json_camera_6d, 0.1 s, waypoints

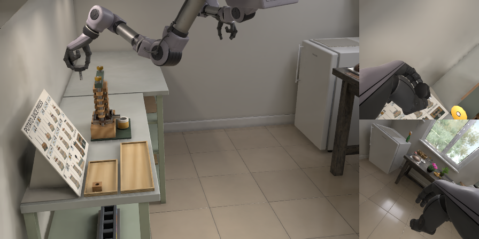R 256 -453 2247, 2 93 37, 99 -7 13, 39, tips 14 20 124, 23 74 125, 5 73 126, -11 40 66, -27 38 59. L -403 -217 1656, 2 93 37, 100 -2 1, 36, tips 15 -22 124, 23 -73 125, 5 -73 125, -12 -43 56, -28 -40 51. Base. Camera 757, -2 -93 -37
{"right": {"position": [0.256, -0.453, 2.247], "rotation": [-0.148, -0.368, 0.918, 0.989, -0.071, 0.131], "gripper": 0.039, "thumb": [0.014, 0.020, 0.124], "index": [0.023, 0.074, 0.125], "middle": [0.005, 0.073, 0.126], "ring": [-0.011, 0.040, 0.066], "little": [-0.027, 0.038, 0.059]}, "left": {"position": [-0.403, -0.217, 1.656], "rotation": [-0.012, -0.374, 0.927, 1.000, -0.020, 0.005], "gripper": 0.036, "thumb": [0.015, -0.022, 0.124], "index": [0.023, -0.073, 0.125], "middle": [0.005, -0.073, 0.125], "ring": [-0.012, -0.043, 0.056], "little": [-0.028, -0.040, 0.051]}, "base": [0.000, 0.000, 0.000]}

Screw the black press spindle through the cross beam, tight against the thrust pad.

{"right": {"position": [0.254, -0.451, 2.246], "rotation": [-0.152, -0.366, 0.918, 0.988, -0.074, 0.134], "gripper": 0.040, "thumb": [0.015, 0.020, 0.124], "index": [0.023, 0.074, 0.125], "middle": [0.005, 0.074, 0.126], "ring": [-0.011, 0.040, 0.066], "little": [-0.027, 0.038, 0.059]}, "left": {"position": [-0.404, -0.218, 1.655], "rotation": [-0.012, -0.376, 0.927, 1.000, -0.018, 0.005], "gripper": 0.022, "thumb": [0.018, -0.052, 0.114], "index": [0.022, -0.056, 0.121], "middle": [0.005, -0.057, 0.120], "ring": [-0.012, -0.043, 0.056], "little": [-0.028, -0.040, 0.051]}, "base": [0.005, -0.030, -0.084]}
